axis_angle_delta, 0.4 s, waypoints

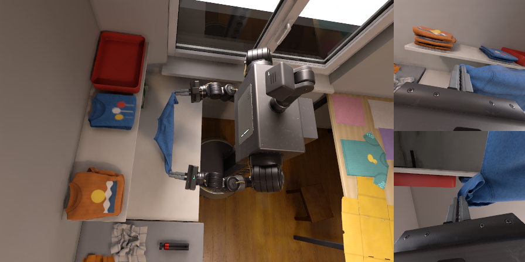R 414 -214 350, 99 13 -7, -14 95 -29, 4. L 413 224 349, 99 -11 -7, -11 -99 0, 3. Base. Camera 443 387 1434, -12 -34 -93, -99 -4 14

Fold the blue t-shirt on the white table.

right position: -0.1 0.0 3.8; rotation: -0.01 -0.62 -0.79 0.1; gripper: 0.0
left position: 0.0 0.0 3.8; rotation: 0.21 -0.79 0.57 0.1; gripper: 0.0
base: 0.0 0.0 0.0
